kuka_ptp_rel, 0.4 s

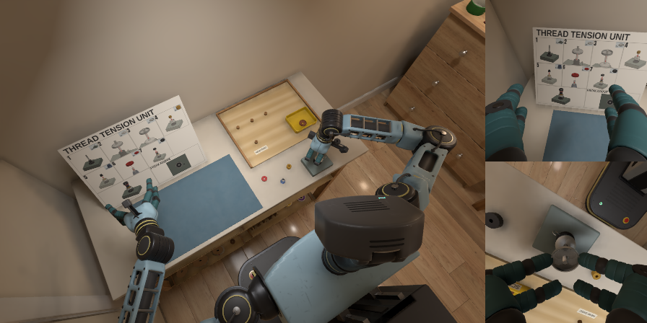R joints 48 74 -57 126 -103 90 109, 374 -282 831, 0 0 -100, -50 87 0, 26, tips 19 -22 109, 19 21 109, -19 17 106, -19 -13 106. L joints 88 104 -88 143 -143 51 -25, 479 360 1010, 88 9 -47, 11 -99 0, 112, tips 19 66 131, 19 -66 131, -19 -66 131, -19 66 131. Torso joints 625. Base. Camera 97 206 1822, 36 -21 -91, -51 -86 0

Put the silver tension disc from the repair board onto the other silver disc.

R: PTP_REL {A1 -1.04, A2 0.02, A3 -0.66, A4 -0.35, A5 -1.16, A6 -1.31, A7 -0.21}
R: GRIP(11.4)
